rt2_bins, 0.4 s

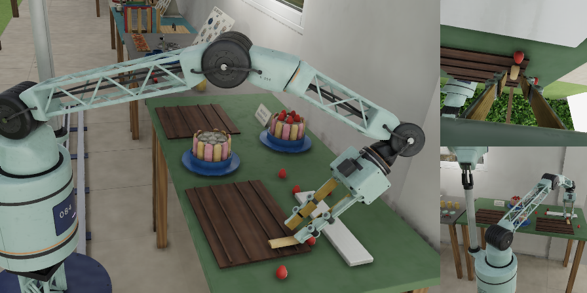R 881 -98 58, -61 -38 -69, 53 -85 -1, 41. Base. Camera 837 -995 743, -17 86 -47, 97 23 7

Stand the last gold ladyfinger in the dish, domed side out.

0 128 128 120 127 127 127 195 128 128 128
